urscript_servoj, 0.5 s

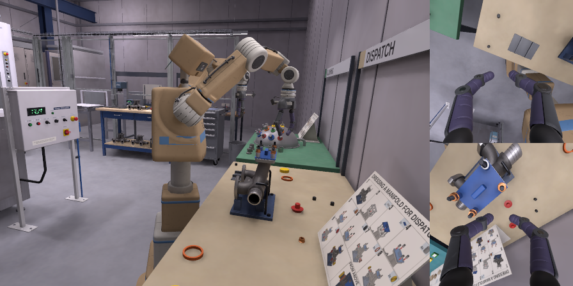R joints 138 11 -130 79 -74 51 124, 431 -211 340, -1 0 -100, 92 40 -1, 28, tips 0 -23 146, 0 22 147. L joints 151 29 -137 98 -75 48 -127, 375 321 352, 0 0 -100, 0 -100 0, 26, tips 0 22 146, 0 -21 147. Torso joints 567. Base. Camera -31 -1230 523, 16 96 -22, 99 -15 4
servoj([2.4165, 0.1856, -2.2691, 1.3708, -1.2914, 0.8976, 2.1702]) # right
rq_move(198) # right
set_thumb([0.000, -0.023, 0.146]) # right
set_index([0.000, 0.022, 0.147]) # right
servoj([2.6402, 0.5133, -2.3901, 1.7129, -1.3131, 0.8352, -2.2140]) # left
rq_move(202) # left
set_thumb([0.000, 0.022, 0.146]) # left
set_index([0.000, -0.021, 0.147]) # left
set_torso([0.567])
set_base([0.000, 0.000, 0.0000])

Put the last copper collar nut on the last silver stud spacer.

servoj([2.3435, 0.3610, -2.4648, 1.3421, -1.1955, 0.8072, 1.1904]) # right
servoj([2.6415, 0.5134, -2.3900, 1.7134, -1.3138, 0.8359, -2.2142]) # left
